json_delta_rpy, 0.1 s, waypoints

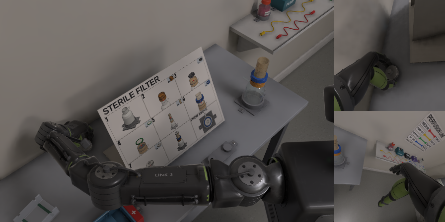R 519 -243 1112, 0 0 -100, 97 25 0, 96, tips 15 -12 123, 21 106 124, 4 106 125, -13 107 122, -28 104 102. L 352 681 815, 2 -1 -100, -94 35 -2, 45, tips 15 -17 124, 24 -77 125, 6 -77 125, -10 -40 66, -22 -39 60. Base. Camera -332 417 1792, 64 -2 -76, -4 -100 0

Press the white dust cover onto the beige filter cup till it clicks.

{"right": {"position": {"x": 0.3, "y": -0.1, "z": -0.3}, "rotation": {"roll": 0.1, "pitch": 0.0, "yaw": 0.0}}, "left": {"position": {"x": 0.4, "y": 0.0, "z": -0.2}, "rotation": {"roll": 0.0, "pitch": -0.2, "yaw": -0.5}, "grip": 0.44, "thumb": {"thumb_x": 0.0, "thumb_y": 1.0, "thumb_z": 0.0}, "index": {"index_x": 0.0, "index_y": -0.4, "index_z": 0.0}, "middle": {"middle_x": 0.0, "middle_y": 5.8, "middle_z": 0.0}, "ring": {"ring_x": 0.0, "ring_y": -0.1, "ring_z": 0.0}, "little": {"little_x": 0.3, "little_y": -0.1, "little_z": -0.3}}, "base": {"forward": -0.2, "left": 0.7, "turn_left": 0.0}}
